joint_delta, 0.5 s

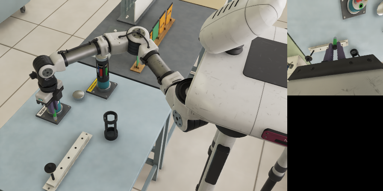R joints 41 102 -92 95 102 -87 55, 773 60 197, 0 0 -100, -3 -100 0, 13. Torso joints 679. Base. Camera 152 759 1205, 23 -66 -72, -93 -37 5

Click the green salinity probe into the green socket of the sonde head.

R514480492332485476321487
